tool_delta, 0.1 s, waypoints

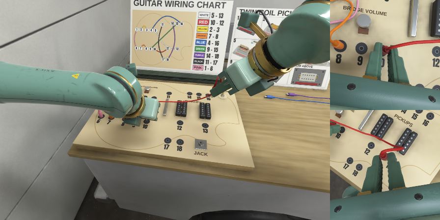R 131 235 322, -34 82 46, 80 0 60, 10. L -59 346 350, 14 82 56, 97 0 -23, 11. Base. Head 0 43. Camera 407, 0 68 73, 100 0 0

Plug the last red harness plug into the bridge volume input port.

R500500500499501500490 L499497504500499499489 B500500500 E497499
